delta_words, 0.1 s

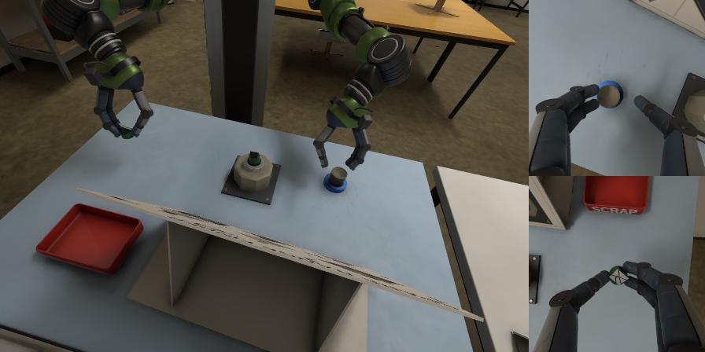R -271 374 444, -2 92 -39, -100 0 6, 17, tips 0 -17 145, 12 17 146, -12 16 146. L 215 416 426, 3 91 -40, -100 0 -8, 48, tips 0 33 145, 12 -32 146, -12 -32 147. Base. Camera 1316, 7 75 66, 100 -9 0

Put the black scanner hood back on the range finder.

R right 0 close 15t500509497i500490497m500490497 L right 13 down 7 tipnear 1 ccw 1 open 1t500499500i500500500m500500500 B500500500
